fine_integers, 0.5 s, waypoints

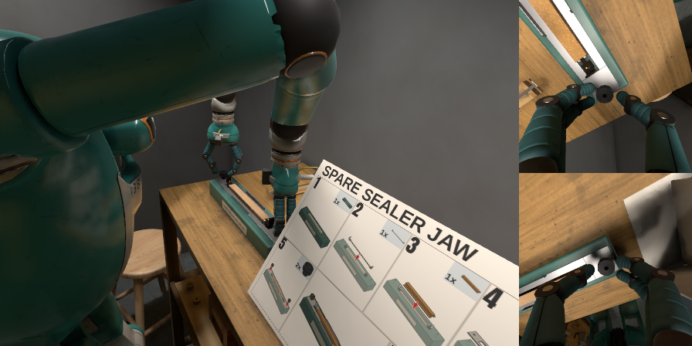R 437 -62 87, 0 -1 -100, -21 -98 1, 30, tips 0 -24 145, 12 23 147, -12 23 147. L 379 247 87, 0 0 -100, -90 43 0, 30, tips 0 24 146, 12 -23 146, -12 -23 147. Base. Camera 185 -606 486, 31 85 -42, 95 -32 5
43726,-6238,8693,31175,-3320,10,3022,0,-2417,14506,1151,2314,14663,-1152,2315,14654,37867,24714,8704,-16768,26556,-3,3039,0,2441,14570,1151,-2309,14626,-1152,-2308,14654,0,0,0

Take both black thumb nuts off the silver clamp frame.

43726,-6238,8093,31177,-3271,22,1350,0,-1938,14509,1151,1606,14663,-1151,1489,14650,37867,24714,8104,-16800,26523,-9,365,0,1332,14431,1151,-1309,14626,-1151,-1259,14574,-90,23,2
